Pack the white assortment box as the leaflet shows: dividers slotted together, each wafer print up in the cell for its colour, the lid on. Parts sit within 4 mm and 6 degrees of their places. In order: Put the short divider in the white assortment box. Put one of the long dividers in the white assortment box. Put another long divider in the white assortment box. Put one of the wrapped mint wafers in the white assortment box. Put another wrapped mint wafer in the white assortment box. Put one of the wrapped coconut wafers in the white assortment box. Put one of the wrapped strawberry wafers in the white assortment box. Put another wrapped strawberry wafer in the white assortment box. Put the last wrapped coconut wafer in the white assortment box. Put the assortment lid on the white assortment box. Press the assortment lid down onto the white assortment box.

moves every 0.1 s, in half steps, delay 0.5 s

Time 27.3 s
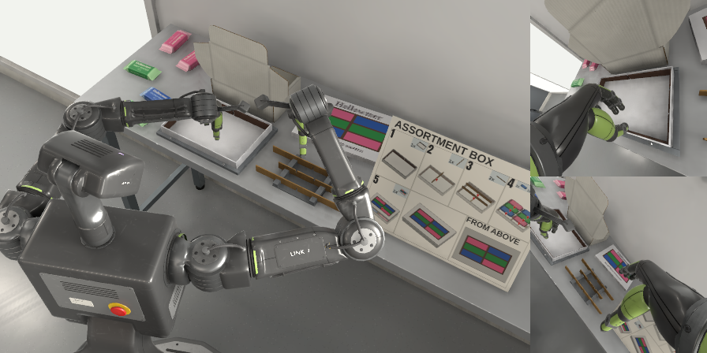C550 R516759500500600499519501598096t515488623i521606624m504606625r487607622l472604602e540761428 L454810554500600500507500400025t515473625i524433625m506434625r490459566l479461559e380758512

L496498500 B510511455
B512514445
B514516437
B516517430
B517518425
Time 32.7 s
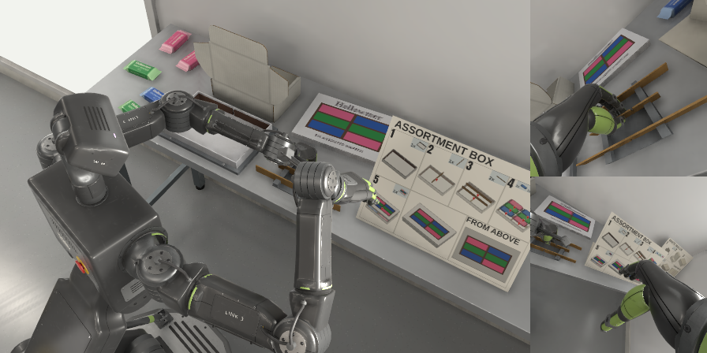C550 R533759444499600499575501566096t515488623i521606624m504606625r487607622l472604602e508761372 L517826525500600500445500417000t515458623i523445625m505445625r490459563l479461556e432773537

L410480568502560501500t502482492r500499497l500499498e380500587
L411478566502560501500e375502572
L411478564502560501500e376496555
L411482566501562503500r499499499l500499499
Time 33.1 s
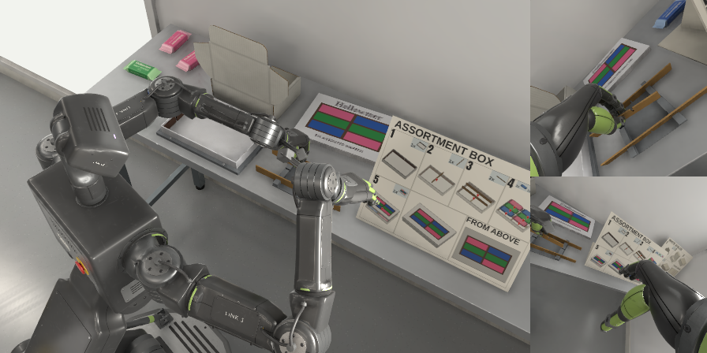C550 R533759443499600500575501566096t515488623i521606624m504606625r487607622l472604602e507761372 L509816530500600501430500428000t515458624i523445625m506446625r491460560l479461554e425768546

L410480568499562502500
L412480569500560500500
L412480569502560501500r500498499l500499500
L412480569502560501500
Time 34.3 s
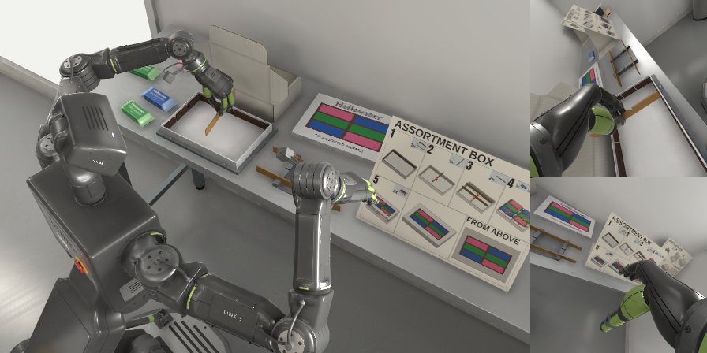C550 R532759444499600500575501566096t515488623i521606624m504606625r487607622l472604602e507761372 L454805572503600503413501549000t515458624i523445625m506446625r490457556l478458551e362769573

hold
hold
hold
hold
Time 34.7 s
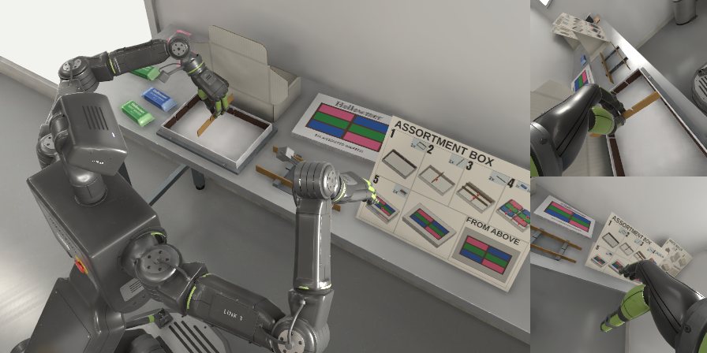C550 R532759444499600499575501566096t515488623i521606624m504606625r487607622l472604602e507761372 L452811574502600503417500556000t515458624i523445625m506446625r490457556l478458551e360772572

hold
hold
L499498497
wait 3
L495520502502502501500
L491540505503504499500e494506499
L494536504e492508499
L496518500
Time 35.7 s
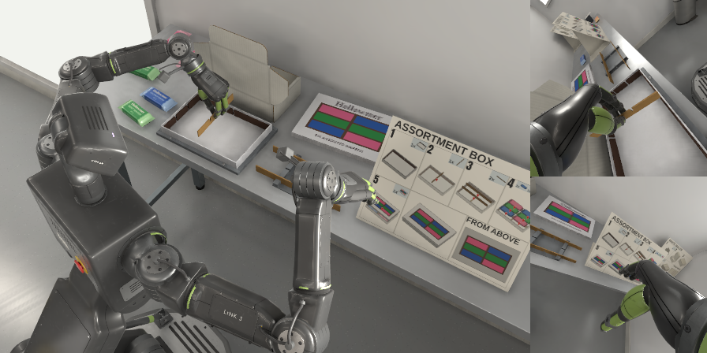C550 R532759444499600499575501566096t515488623i521606624m504606625r487607622l472604602e507761372 L452811574502600503417500556000t515458624i523445625m506446625r490457556l478458551e360772573

L496510498
L495506496
L495504496497500501500
L498504499495500502500
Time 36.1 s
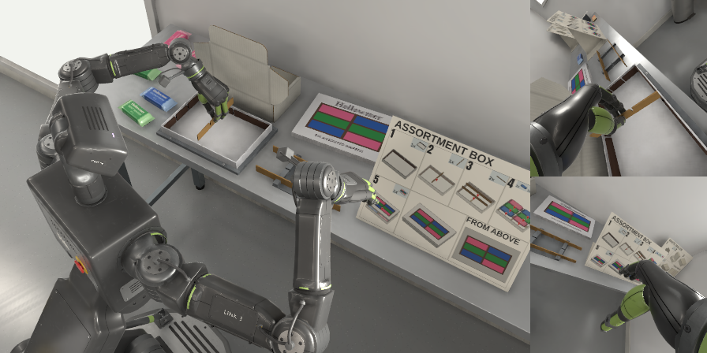C550 R532759444499600499575501566096t515488623i521606624m504606625r487607622l472604602e507761372 L451816575502600504418500557000t515458624i523445625m506446625r490457556l478458551e360773572

L499504502494500504500
L499502502
hold
hold
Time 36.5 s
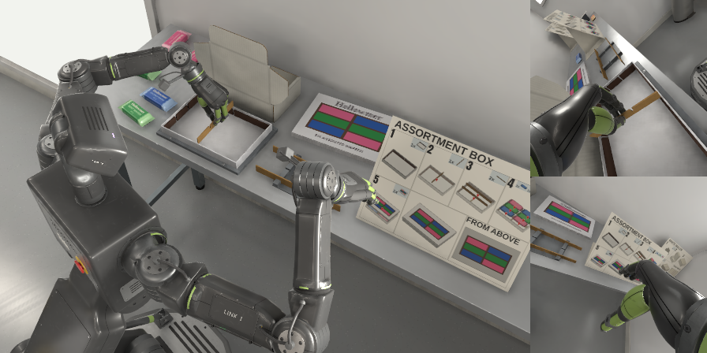C550 R532759444499600499575501566096t515488623i521606624m504606625r487607622l472604602e507761372 L451818574502600504418500557000t515458624i523445625m506446625r490457556l478458551e359774572

hold
hold
Lt501483493
hold
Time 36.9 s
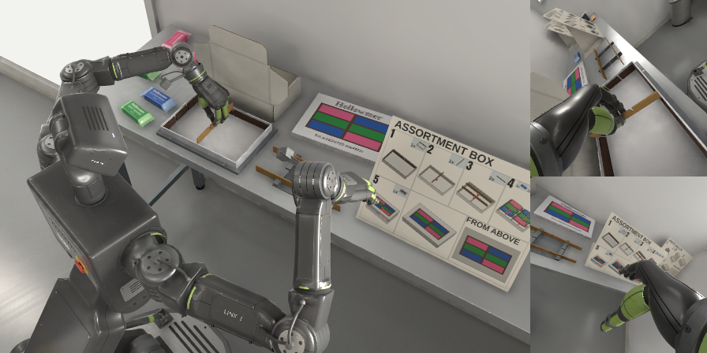C550 R532759444499600499575501566096t515488623i521606624m504606625r487607622l472604602e507761372 L451820575500600500418500557000t515458624i523445625m506446625r490457556l478458551e360775572

hold
L500502500497502501500
L500506500497504501500
L498508499499502502500
L496508498499498502500
L496506498
L497506501
hold
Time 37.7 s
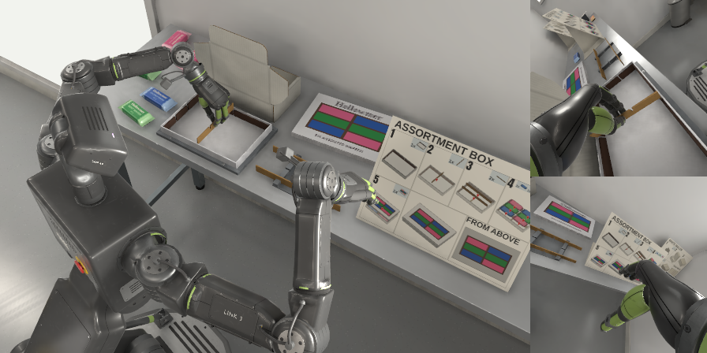C550 R532759444499600499575501566096t515488623i521606624m504606625r487607622l472604602e507761372 L451820575500600499418500558000t515458624i523445625m506446625r490457556l478458551e361775572

L498500499
hold
hold
hold
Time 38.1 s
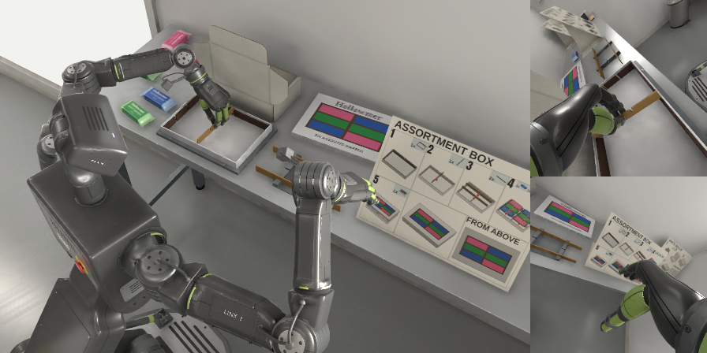C550 R532759444499600499575501566096t515488623i521606624m504606625r487607622l472604602e507761372 L451822575499600499418500557000t514458624i523445625m506446625r490457556l478458551e361776572

L499494502
L499492502498500499500
L500492500
L498494499
L498494499501500498500
L498496499501498498500
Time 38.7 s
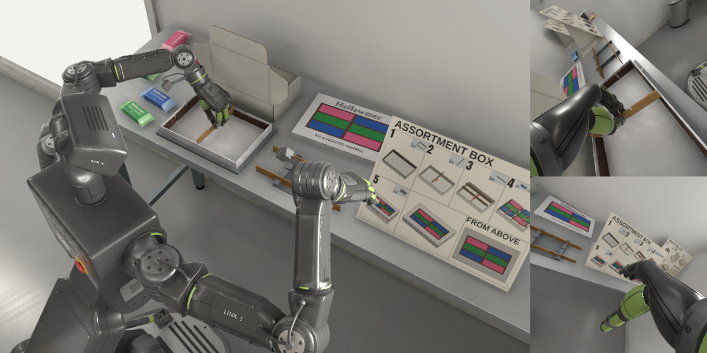C550 R532759444499600499575501566096t515488623i521606624m504606625r487607622l472604602e507761372 L451822575499600499418500557000t514458624i523446625m506446625r490457556l478458551e361776572

hold
hold
hold
hold
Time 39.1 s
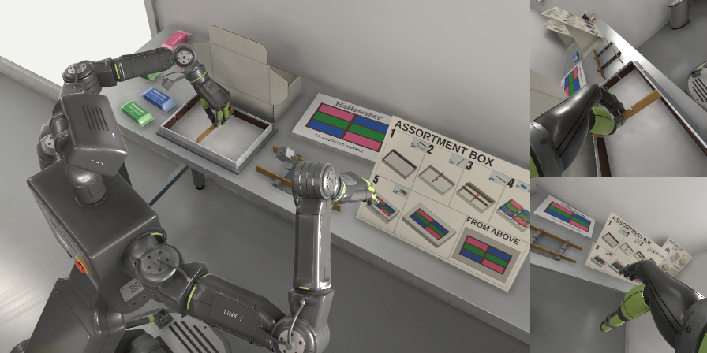C550 R532759444499600499575501566096t515488623i521606624m504606625r487607622l472604602e507761372 L451821575499600498418501558000t514458624i523446625m506446625r490457556l478458551e362776572

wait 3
L499500497502498494500
L499500497505498493500
L496502498505500493500
L496502500504502495500
L498504499
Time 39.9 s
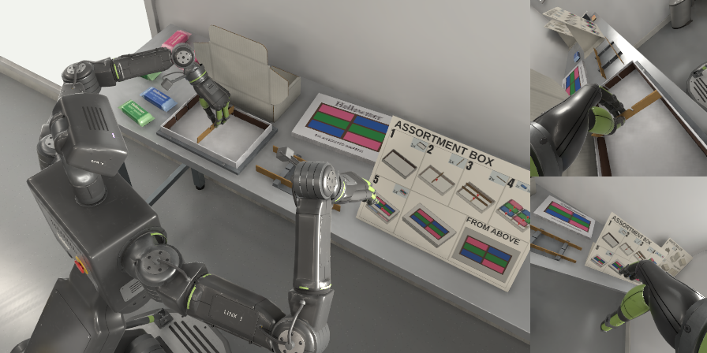C550 R532759444499600499575501566096t515488623i521606624m504606625r487607622l472604602e507761372 L451821575500600498418501557000t514458624i523446625m506446625r490457556l478458551e361776572

L499502497503500499500
hold
hold
hold
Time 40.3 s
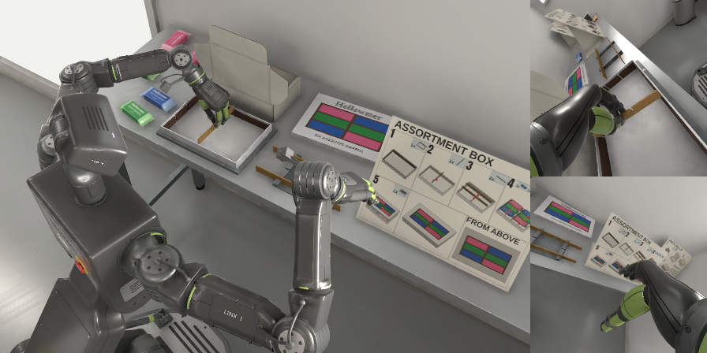C550 R532759444499600499575501566096t515488623i521606624m504606625r487607622l472604602e507761372 L451822575503600501417502556000t514458624i523446625m506446625r490457556l478458551e359776572

hold
hold
L497508501
L496518500
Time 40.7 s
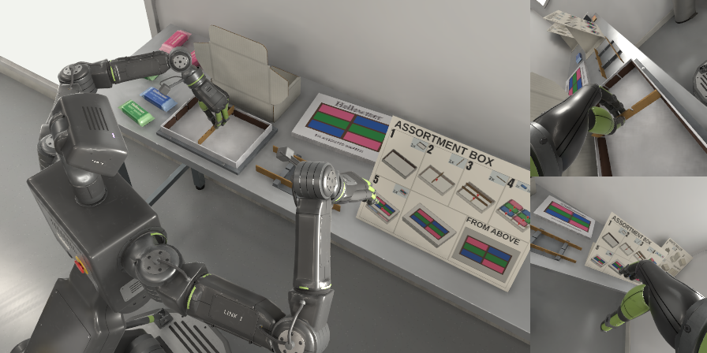C550 R532759444499600499575501566096t515488623i521606624m504606625r487607622l472604602e507761372 L451822575505600503418502557000t514458624i523446625m506446625r490457556l478458551e358776572

L496522500
L496520500
L498514499
L498504499t503483493
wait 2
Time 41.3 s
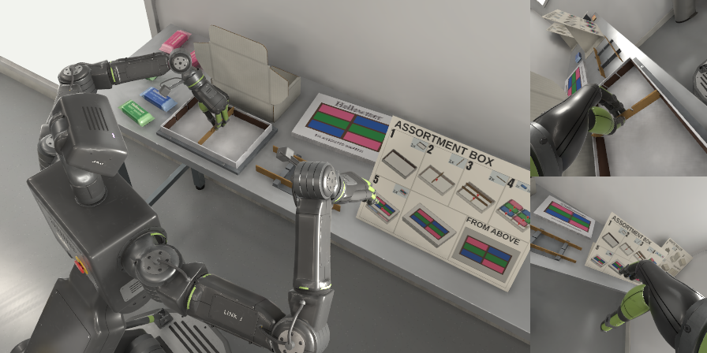C550 R532759444499600499575501566096t515488623i521606624m504606625r487607622l472604602e507761372 L451824575505600503418502557000t514458624i523446625m506446625r490457556l478458551e358777572

hold
L498500499t501491497i499505499m500505498
Lt499500500i500500501m500501500
L498500499t500502500i500498500m500498500
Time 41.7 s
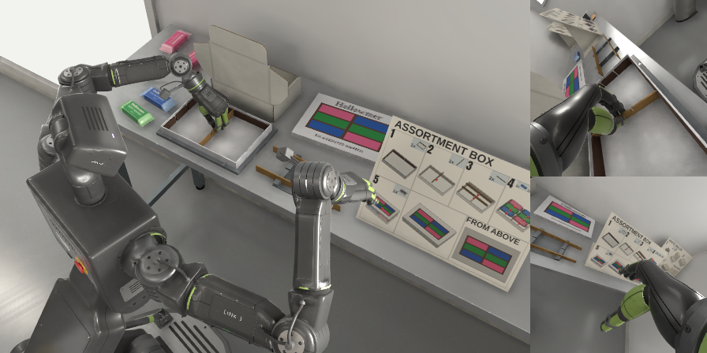C550 R532759444499600499575501566096t515488623i521606624m504606625r487607622l472604602e507761372 L451827575505600503418502557000t514458624i523446625m506446625r490457556l478458551e358778572

Lt500504500i500496500m500496500
Lt501511500i501489500m500489500r500501502l500501501
L498492499t501512500i500488500m500489500r500504504l501503503
L499468497i500493500r500501504l500501504
L503446493501496498500m500497500r500502504l501502504e503476503
L524448469500476500500r500500506l501501505e507474503
L550464445497456501500l501501504e518480503
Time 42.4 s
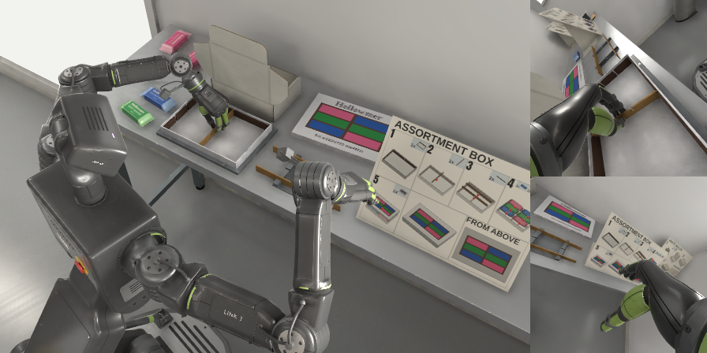C550 R532759444499600499575501566096t515488623i521606624m504606625r487607622l472604602e508761372 L451827575504600503418502557005t514462624i523443626m506443625r490457556l478458551e358778572

L565478430498446499500r500500504e529482504
L568484427498442499500l500500501e544478504
L569484425496442498500m501500500l500500501e563482501
L569488425496440498500e580486497
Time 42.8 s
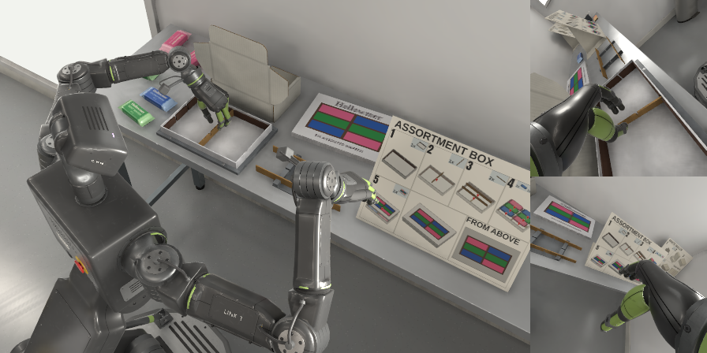C550 R532759444499600499575501566096t515488623i521606624m504606625r487607622l472604602e507761372 L452820574505600503416502554025t515473624i523434626m506433625r490459561l478461555e358776572

L568486427496440498500
L567488426498440499500
L568486427498440499500
L568488427496440498500
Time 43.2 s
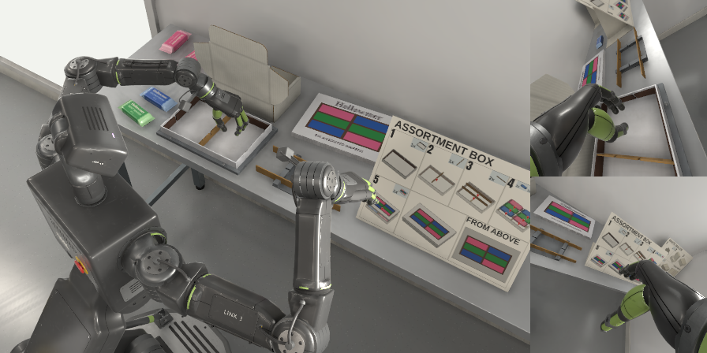C550 R532759444499600499575501566096t515488623i521606624m504606625r487607622l472604602e507761372 L466816560503600503402502517025t515473624i523434626m506433625r490460566l479461559e364771573

L568488427496440498500e630484441
L566488428498440499500
L566488428497440501500
L564494432498442499500
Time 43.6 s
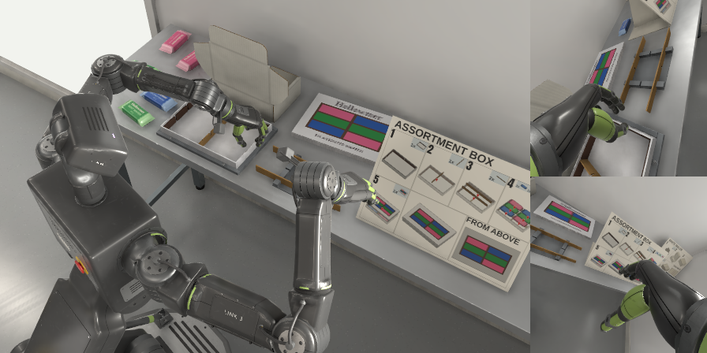C550 R532759444499600499575501566096t515488623i521606624m504606625r487607622l472604602e508762372 L481814544501600503403502474025t515473624i523434626m507433625r490460566l479461559e384769571

L546516448498458499500
L523534471498476499500
L507526490
hold
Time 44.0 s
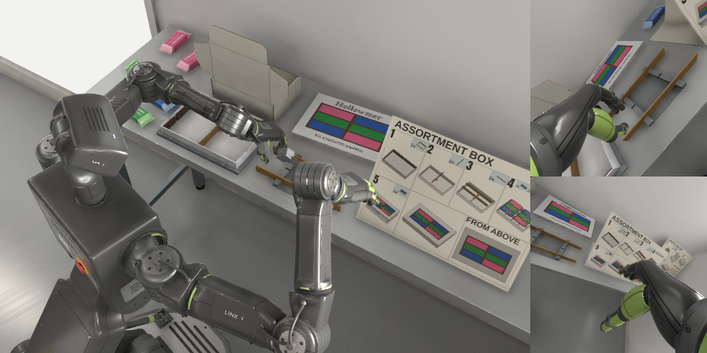C550 R533759444499600499575501566096t515488623i521606624m504606625r487607622l472604602e508762373 L496812528500600501424501435025t515473624i523434626m507433625r490460566l479461559e411766559

L497498501501500498500
hold
L498498499
hold
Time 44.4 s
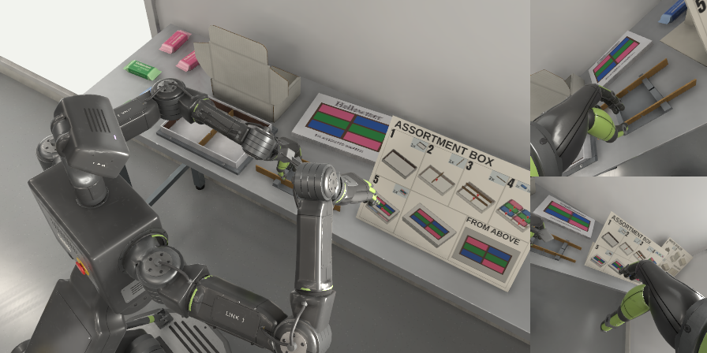C550 R533759443499600500575501566096t515488623i521606624m504606625r487607622l472604602e508762373 L505816519500600500444500417025t515473624i523434626m507433625r490460566l479461559e427768544

hold
hold
hold
hold
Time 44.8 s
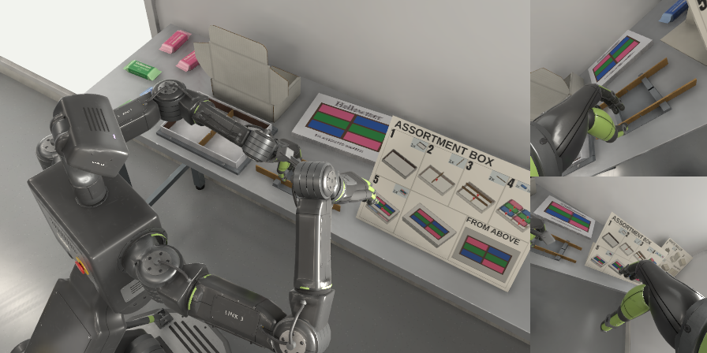C550 R532759444499600499575501566096t515488623i521606624m504606625r487607622l472604602e508762373 L505816519500600500444500417025t515473624i523434626m507433625r490460566l479461559e428769543

L496498500
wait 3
L497520501e501506498
L497544501499500502500e502518496
L497548501e502522496
L498540499
L496522500
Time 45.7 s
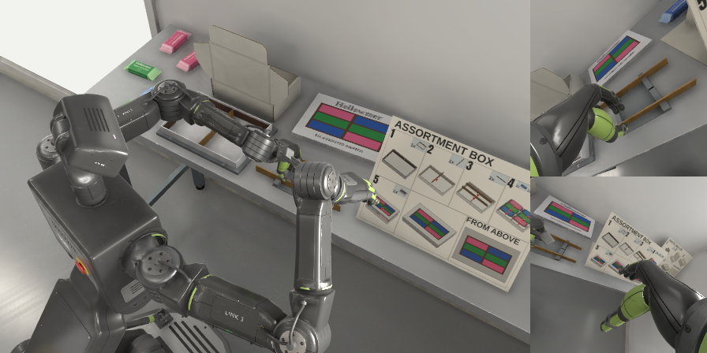C550 R532759444499600499575501566096t515488623i521606624m504606625r487607622l472604602e508762373 L505816519500600500444500417025t515473624i523434626m507433625r490460566l479461559e428769543

hold
hold
hold
hold
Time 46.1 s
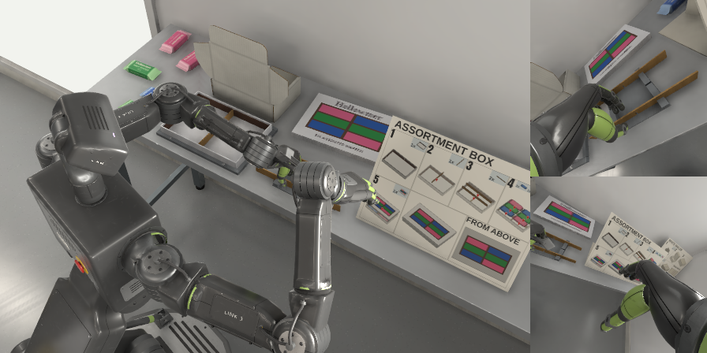C550 R533759444499600500575501566096t515488623i521606624m504606625r487607622l472604602e507761372 L505824519499600500444499417025t515473624i523434626m507433625r490460566l479461559e428771543

Lt500496501i500506500m500505500
hold
Lt500496501i500507500m500506500
Lt500494500i500507500m500506500
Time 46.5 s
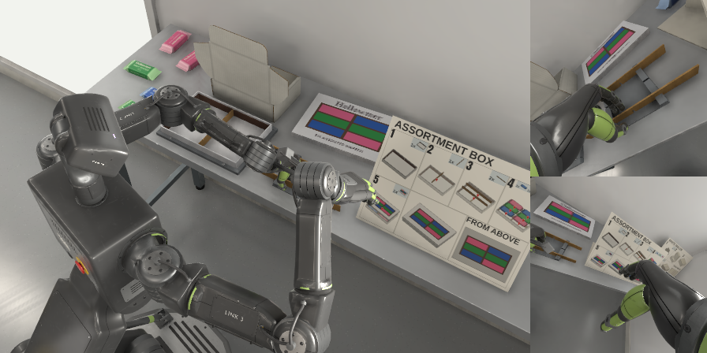C550 R532759444499600499575501566096t515488623i521606624m504606625r487607622l472604602e508761373 L505827519499600500444500417025t515473624i523434626m507433625r490460566l479461559e428773543

Lt500494500i500506500m500506500
L498498499t500493499i500507499m500506499
Lt500494499i500502499m500506499
Lt500494500m500501500
Lt500496500
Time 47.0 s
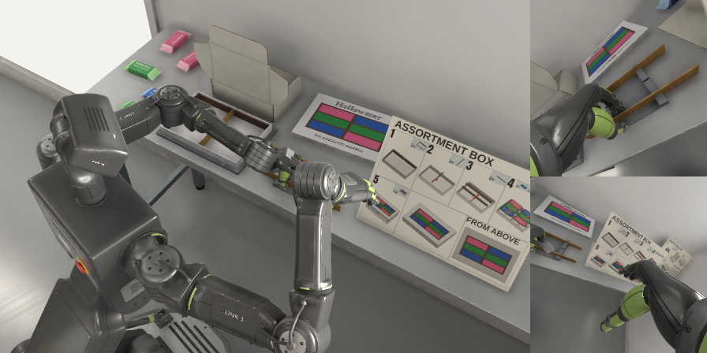C550 R532759444499600499575501566096t515488623i521606624m504606625r487607622l472604602e508761373 L505827519499600500444500417015t515469625i524440626m507439626r490460566l479461559e428773543

hold
Lt501494497i499506498m499506497r500500499
Lt501487494i498510496m499510495r500500497l501500498
L498484499t502481492i497513495m499513494
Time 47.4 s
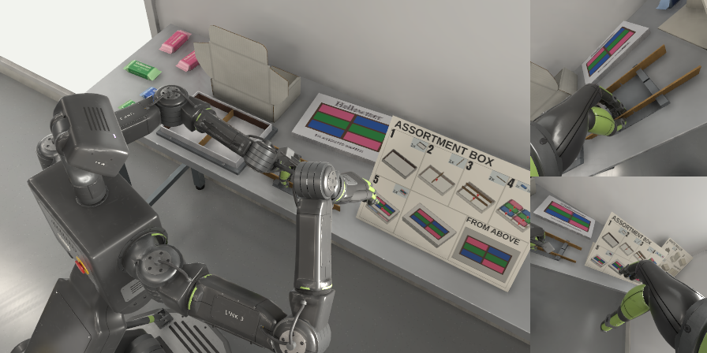C550 R533759444499600499575501566096t515488623i521606624m504606625r487607622l472604602e508761373 L505827519499600500444500417002t515461624i524444626m507445626r490460566l479461559e428773543

L496462498t502482492r500500497l501500497
L483448510500498500500r500500497l501500497
L458450532500496500500i498510496m498510495
L437460556500494500500t502481492r500500497l500500498
L422472571500492500500r500500497l500500498e436484564
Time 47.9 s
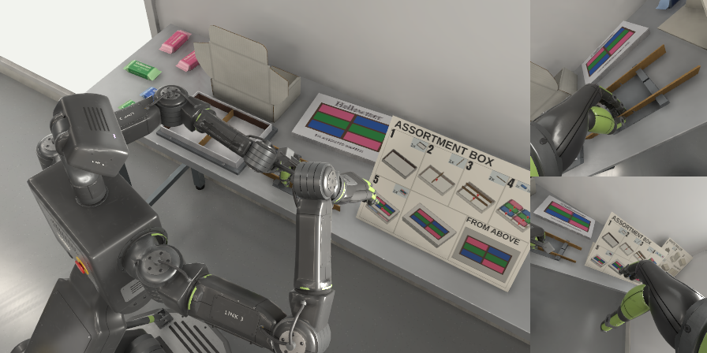C550 R533759444499600499575501566096t515488623i521606624m504606625r487607622l472604602e508761372 L505827519499600500444500417000t515459624i524445625m506445625r490460565l479461559e428773543

L412478578500492500500e422486564
L410480577499492502500r500499497l500499498e417488560
L411482575501494503500e411490555
L411480575
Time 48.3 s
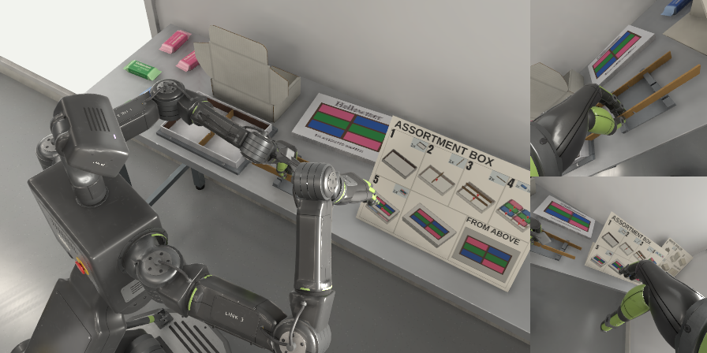C550 R533759443499600500575501566096t515488623i521606624m504606625r487607622l472604602e508761372 L501818521499600500445500416000t515459624i523446625m507446625r490460561l480461555e425769547

L409484574
L409482574r499499499l500499499
L409484574501502503500e387496530
Re500500500 L409486574501506503500e380492520
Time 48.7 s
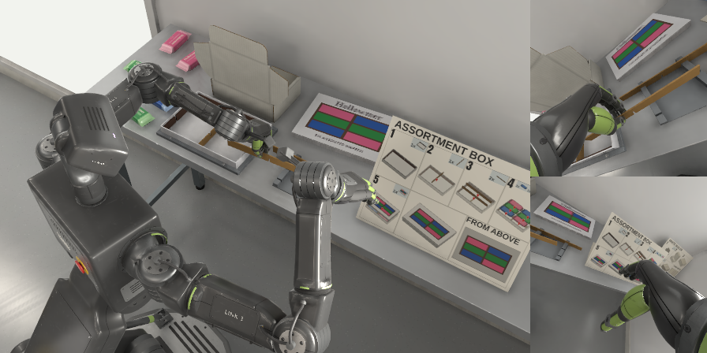C550 R532759444499600499575501566096t515488623i521606624m504606625r487607622l472604602e508761372 L484813537500600500450500413000t515459624i524446625m505446625r490460558l479461553e409767561

L408490572501508503500r500498499l500499499e378498511
L409494570499510502500e378506500
L427506558500508500500e396506494
L454532535
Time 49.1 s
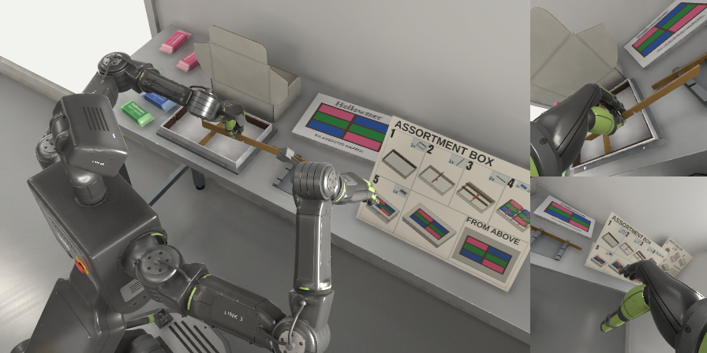C550 R532759444499600500575501566096t515488623i521606624m504606625r487607622l472604602e507761372 L465810553499600501451500413000t515459624i524446625m505446625r490459557l479460552e386766570

L478538515
L494520504
L498504499502500501500
hold
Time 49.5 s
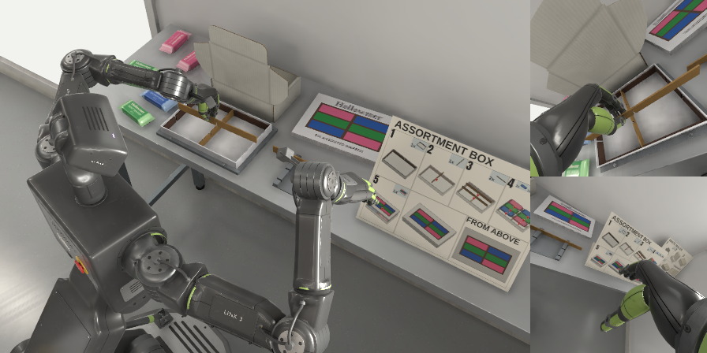C550 R532759444499600499575501566096t515488623i521606624m504606625r487607622l472604602e507761372 L446807569498600501446500416000t515459624i524446625m505446625r490457556l478458551e360765573

hold
hold
hold
hold
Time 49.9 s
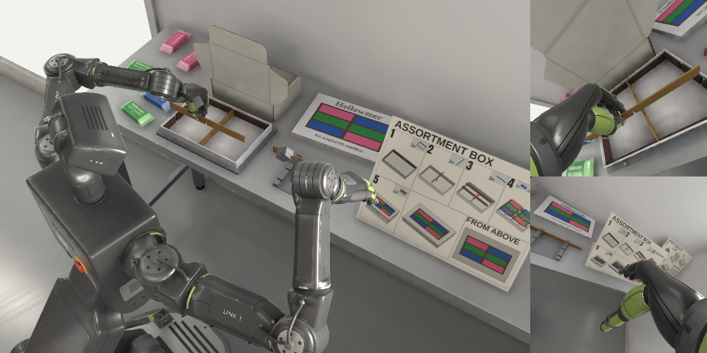C550 R532759444499600499575501566096t515488623i521606624m504606625r487607622l472604602e507761372 L440814574498600501445500417000t515459624i524446625m505446625r490457555l478458550e352768572

hold
hold
L500498500
Lt501482492
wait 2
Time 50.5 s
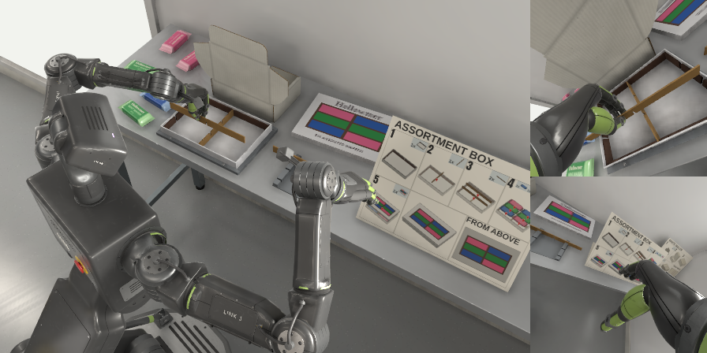C550 R532759444499600499575501566096t515488623i521606624m504606625r487607622l472604602e507761372 L440814574498600502445500417000t515459624i524446625m505446625r490457555l478458550e352768572

L504508495498502499500
L509518493497504501500
L507520494
L502516496
L500508496
L502504496
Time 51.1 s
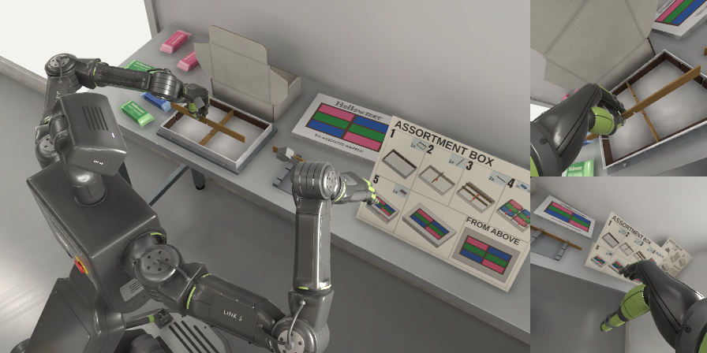C550 R532759444499600499575501566096t515488623i521606624m504606625r487607622l472604602e507761372 L440814574498600502445500417000t514459623i524446625m505446625r490457555l478458550e352768572

L501504498499500497500
L498506499497500497500
L496504500497500497500
L496502500
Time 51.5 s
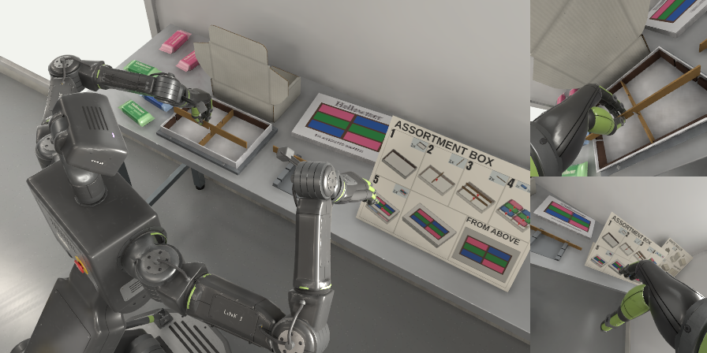C550 R532759444499600499575501566096t515488623i521606624m504606625r487607622l472604602e507761372 L442818573497600500443499418000t514459623i524446625m505446625r490457555l478458550e354769572

L497500501
hold
hold
hold
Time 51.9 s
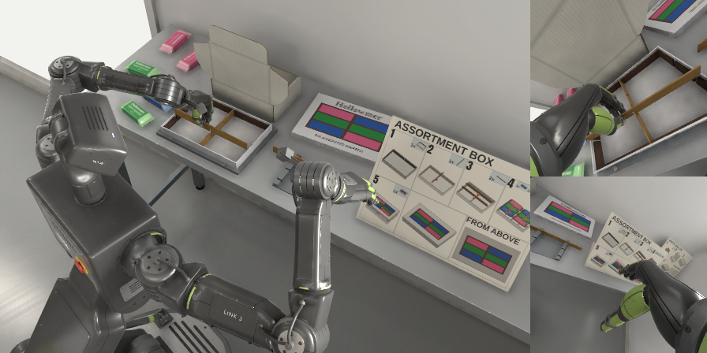C550 R532759444499600499575501566096t515488623i521606624m504606625r487607622l472604602e507761372 L442819572498600499443499418000t514459623i524446625m505446625r490457555l478458550e354770572

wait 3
L498498499500498500500
L498500499500496500500
L498502499500496500500
L496506498
L498506499
L498506499501502498500
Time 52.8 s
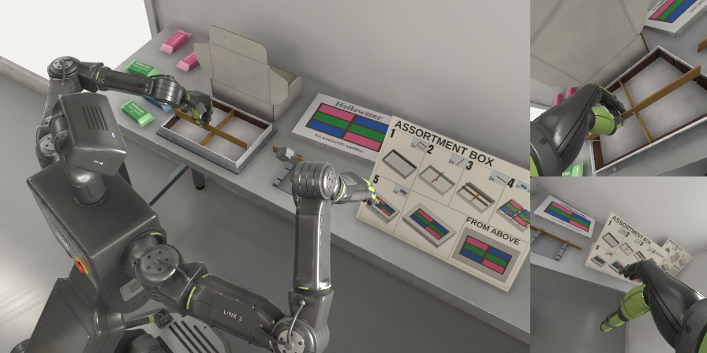C550 R532759444499600499575501566096t515488623i521606624m504606625r487607622l472604602e507761372 L442820573499600499443499418000t514459623i524446625m505446625r490457555l478458550e353770572

L498506499
L498506499500500500500
hold
hold
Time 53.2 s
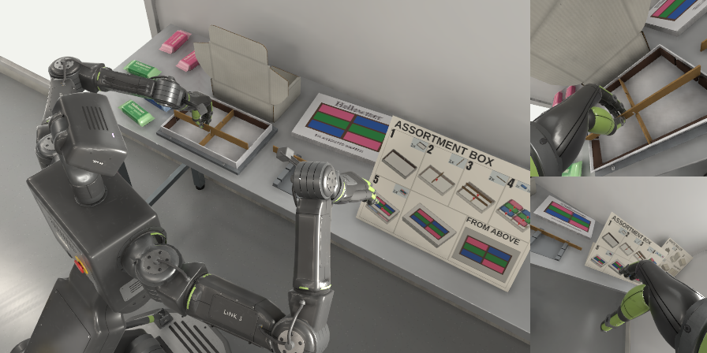C550 R532759444499600499575501566096t515488623i521606624m504606625r487607622l472604602e507761372 L442821572499600499445498416000t514459623i524446625m505446625r490457555l478458550e354770572

hold
hold
hold
L496508498t501483493i497511496
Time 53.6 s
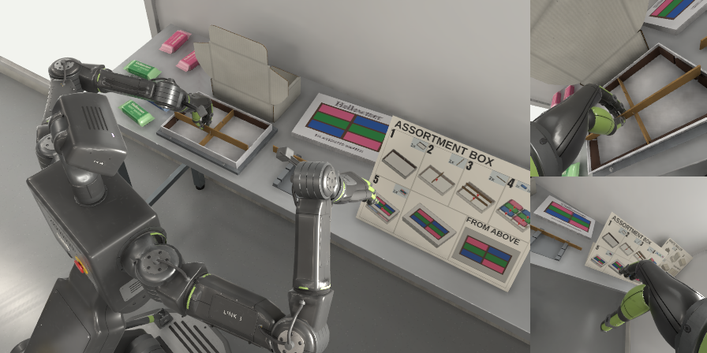C550 R532759444499600499575501566096t515488623i521606624m504606625r487607622l472604602e507761372 L442822572499600499445499417000t514459623i524446625m505446625r490457555l478458550e353771572

L496518498
L496522498
L496520498
L499512497
hold
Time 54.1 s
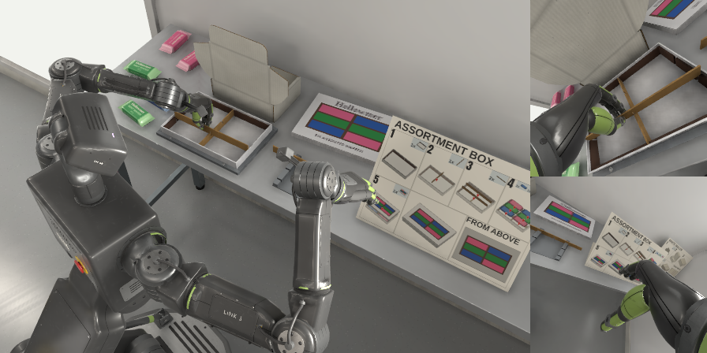C550 R532759444499600499575501566096t515488623i521606624m504606625r487607622l472604602e507761372 L442822572499600499445499417000t514459623i524446625m505446625r490457555l478458550e353771572

hold
hold
hold
L496498498t501491497i499505498m500505498
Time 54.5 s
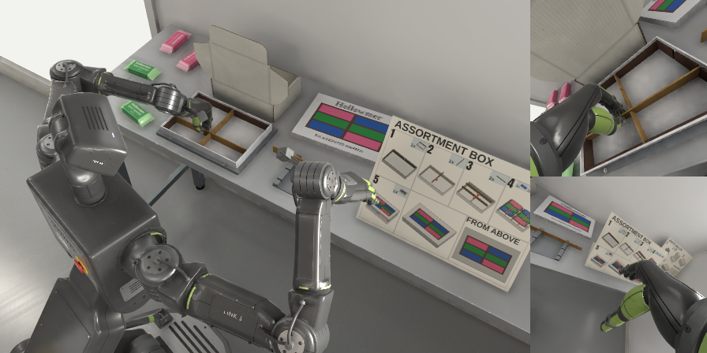C550 R532759444499600499575501566096t515488623i521606624m504606625r487607622l472604602e507761372 L441827572499600499445499417000t514459623i522446625m505446625r490457555l478458550e353773572

Lt500499500i500499500m500501500
L498498499t500502500i500498500m500498500
Lt500504500i500496500m500496500
L498498499t500511500i500489500m500489500r500501502l500501501
L498492499t501513500i501489500m500489500r500504504l501502505
L499470497t501509500i501493500m500493500r500501505l500501504
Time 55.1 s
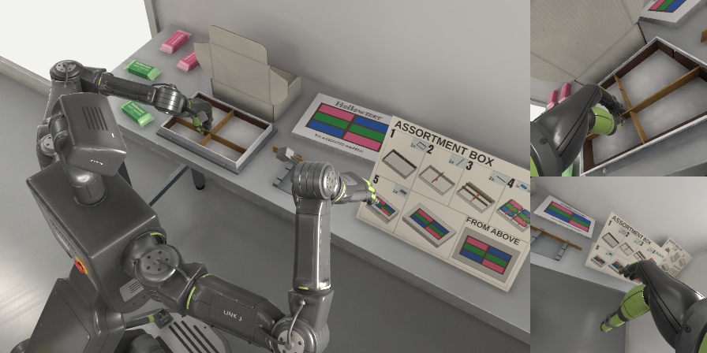C550 R532759444499600499575501566096t515488623i521606624m504606625r487607622l472604602e507761372 L441827572499600499445499417000t514459624i522446625m505446625r490457555l478458550e353773572

L507448494m501498500r500501503l501502504
L539450480r500499505l501501504e551478507
L577462463l501501504e595480508
L603474453e621488502
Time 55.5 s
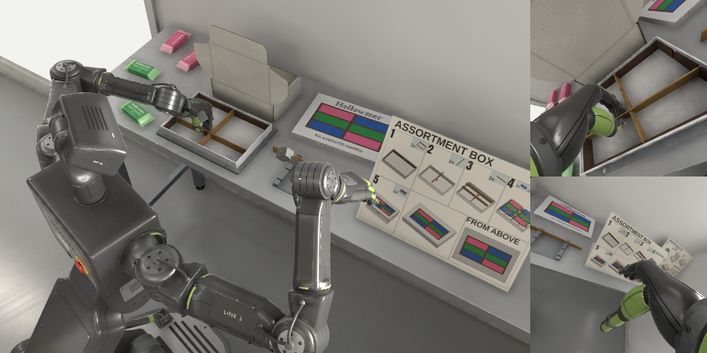C550 R532759444499600499575501566096t515488623i521606624m504606625r487607622l472604602e507761372 L441827572499600499445499417008t514464624i522441625m506441625r490457556l478458551e353773572

L614482447r500500502e632492492
L615486445l500500501
L613486444r500501501
L615484445r500501501
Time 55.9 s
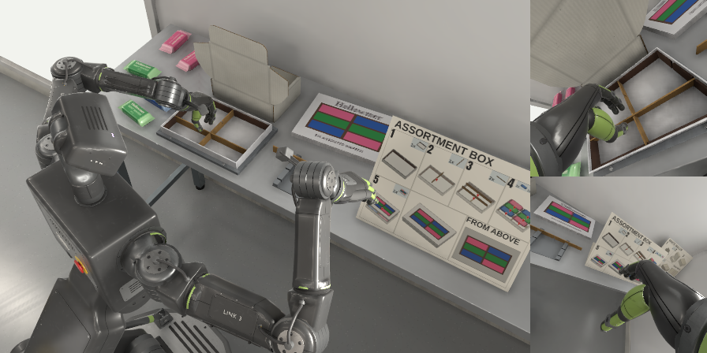C550 R532759444499600499575501566096t515488623i521606624m504606625r487607622l472604602e507761372 L445819570499600499445499417024t515473624i523434625m506434625r490459561l479461556e357770572

L615484445502500496500e616492448
L614484447e609490438
L614486447e605492428
Re497498497 L612490448e601492417
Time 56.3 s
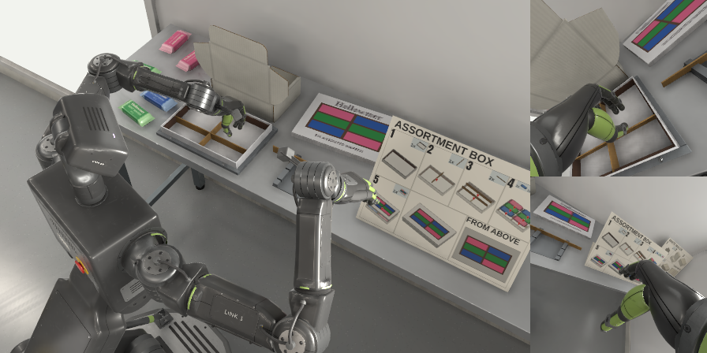C550 R533759444499600499575501566096t515488623i521606624m504606625r487607622l472604602e508762372 L469815560499600499445498417024t515473624i523434625m506434625r490459565l479461559e385768571

Re501502503 L601494452
L569514467
L538530484
L512530498
